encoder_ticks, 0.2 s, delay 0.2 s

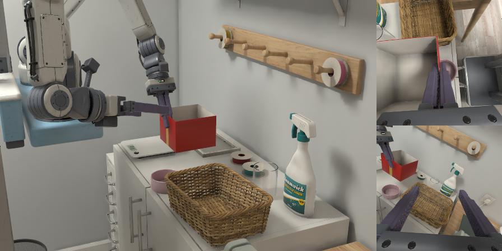R joints 101 25 138 55 83 -2, 443 -387 349, 90 34 -29, 41 -87 26, 80. L joints -25 32 125 76 29 45, 599 -90 205, 1 -53 -85, -100 -2 0, 2. Torso joints 805. Camera 127 -1353 663, 37 87 -33, 92 -39 0
3197,2335,3620,2678,2987,2030,80,1765,2407,3475,2914,2381,2564,2,805

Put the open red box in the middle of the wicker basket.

3198,2335,3619,2677,2988,2031,80,1586,2463,3336,2890,2318,2795,0,805
